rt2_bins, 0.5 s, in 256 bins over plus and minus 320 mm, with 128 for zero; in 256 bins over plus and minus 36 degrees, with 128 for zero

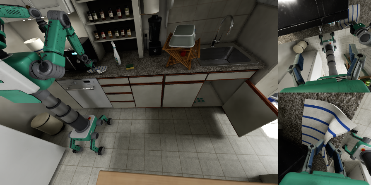R 489 -241 943, 37 1 -93, -93 -5 -37, 4. L 474 -3 1289, 0 0 -100, 0 -100 0, 116. Base. Camera -467 -941 1581, 65 14 -75, 8 -99 -12

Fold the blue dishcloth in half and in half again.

0 148 131 129 126 192 134 255 128 128 128 128 128 128 0 128 128 128
